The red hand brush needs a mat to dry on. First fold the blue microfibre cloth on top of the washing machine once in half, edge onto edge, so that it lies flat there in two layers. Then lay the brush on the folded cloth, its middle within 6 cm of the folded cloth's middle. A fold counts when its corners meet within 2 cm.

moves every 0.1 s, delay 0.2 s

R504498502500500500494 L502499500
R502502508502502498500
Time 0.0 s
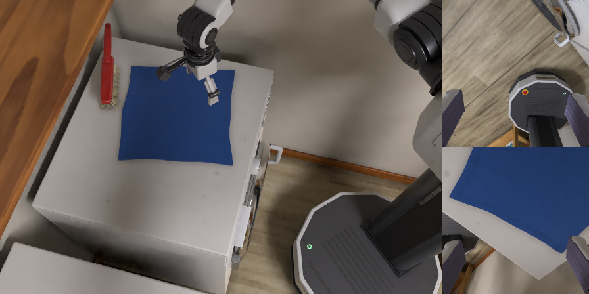C565 R489733407500600500449500586096e542658462 L529733202500600500449500586096e583630233

R498507516504505495500
R494512521506508492492
R490515525506510490500
R488519530506511490490
R487521535505513491500
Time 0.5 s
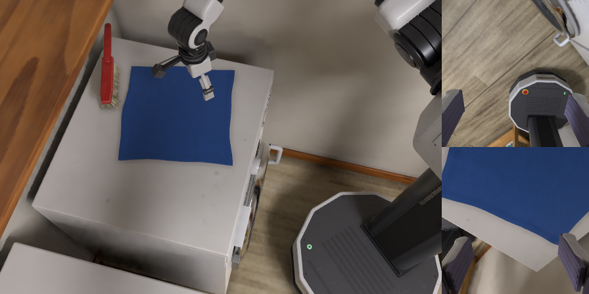C565 R487738414509599506456499590083e535642455 L529733202500600500449500586096e583630233

R486523538504514492491
R486524540503515494500
R486525540502515496491
R487525540501515499500
R487525540499515502492
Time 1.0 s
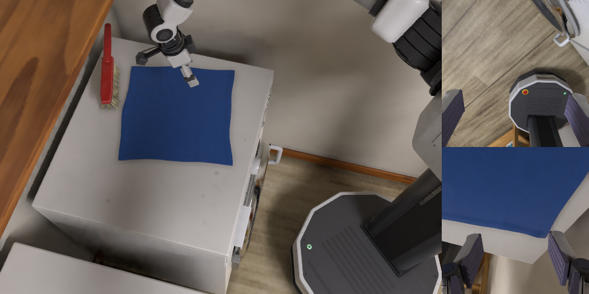C565 R479750432526596508478498598063e521640438 L529733202500600500449500586096e583630233

R488525540499515506500
R490522537499513507500
R495513524499508506500
R499504509
hold
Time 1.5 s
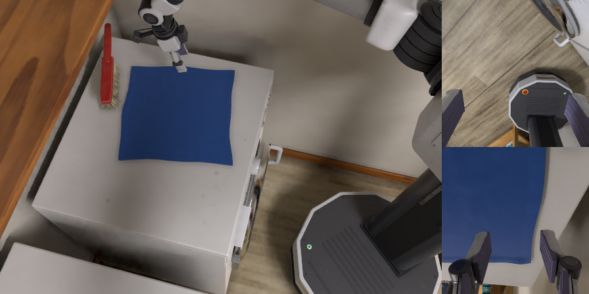C565 R472762450523597500501500600050e515655433 L529733202500600500449500586096e583630233

hold
hold
hold
hold
R505497500
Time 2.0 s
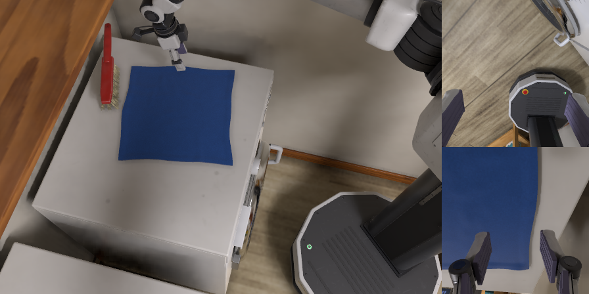C565 R471764452520598499504500600050e516657434 L529733201500600500449500586096e583630233

hold
hold
hold
hold
hold
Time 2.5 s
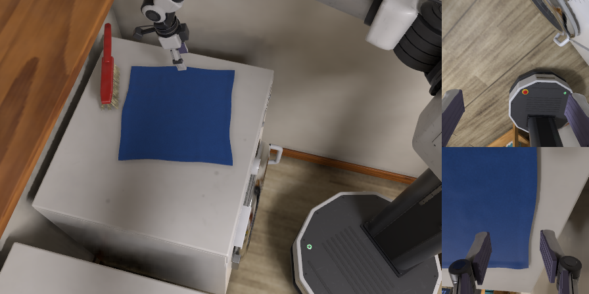C565 R472763452520598499504500600050e516656435 L529733202500600500449500586096e583630233

hold
R503497500500501500500e499503499 Le499505500
Re501504501 Le500506501
Re502505503 Le501507501
Re503506504 L502498500e501508502
Re504507505 Le502509502
Re505508506 Le502510502
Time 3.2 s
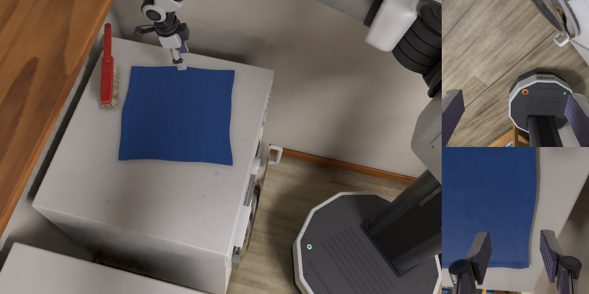C565 R472763452520598499505500600050e517656436 L529733202500600500449500586096e584631234

Re506509507 Le502511502
R503497499e507510508 Le502512502
Re507511508 Le503512502
Re507512507 Le503512502
Re507513507 Le503513502
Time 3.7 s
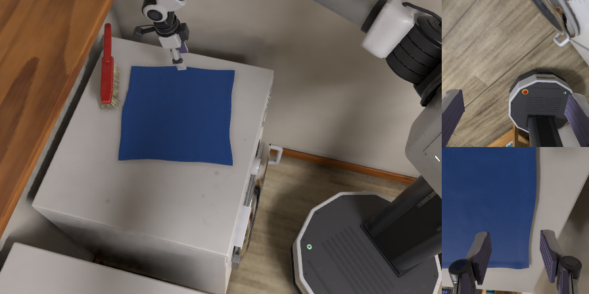C565 R472763452520598499505500600050e522659442 L529733202500600500449500586096e586633235

Re507514506 L501499499e503513503
Re507515507 Le503514503
Re507516506 Le503514502
Re506517506 Le502514502
Re506516505 Le503514503
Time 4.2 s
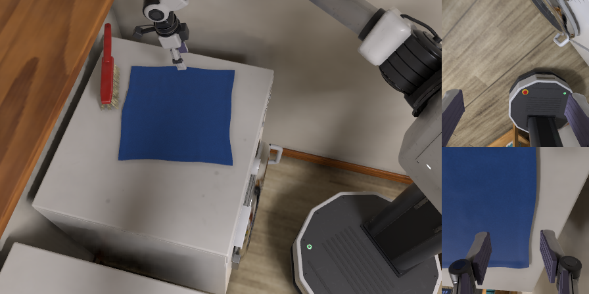C565 R472763452520598499505500600050e527666448 L529733202500600500449500586096e588638236

Re506517505 Le502515503
R503499500e505518504 L502500500e502515503
Re505518503 Le502515503
Re504518503 Le502516502
Re503515502 Le501515503
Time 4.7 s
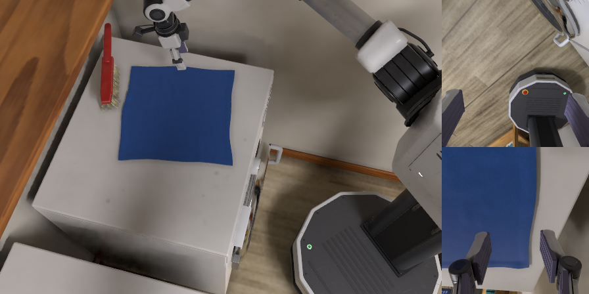C565 R472763452520598499505500600050e532675453 L529733201500600500449500586096e590643237

Re501510500 Le500512501
Re499505498 L501500500e499509501
Le498508500
hold
hold
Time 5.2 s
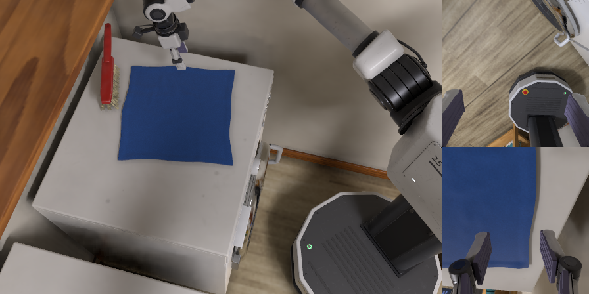C565 R472763452520598499505500600050e535683456 L529733202500600500449500586096e592647239

L502500500
hold
hold
hold
R503514502501500500487
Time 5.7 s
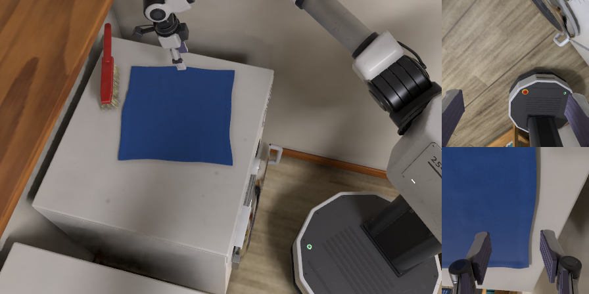C565 R472763452521598499505500600050e536684456 L529733202500600500449500586096e592648239

R503529504501499500478
R502536505
R501530504
R502523502
R502515501
R502507500
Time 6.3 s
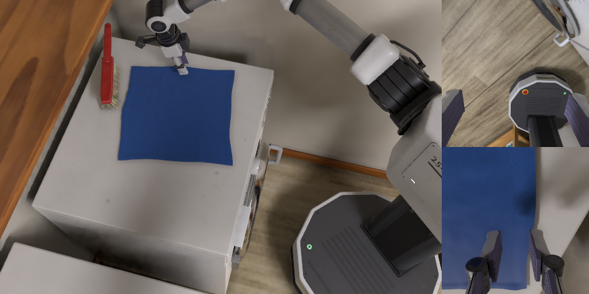C565 R472776454521598500504499600028e530684450 L529733202500600500449500586096e592648239

hold
hold
hold
R503502500
R503503500
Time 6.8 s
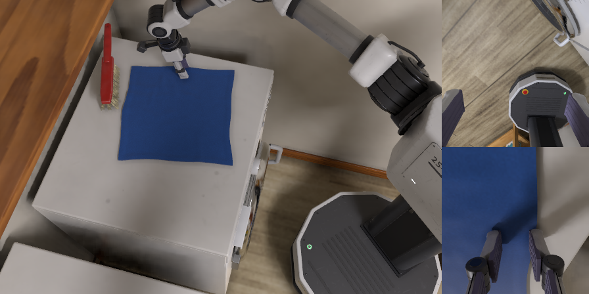C565 R472780454521598500504499600028e527685448 L529733202500600500449500586096e592648239

R502503500
hold
hold
R503503498500500500490
R503503496500500500490
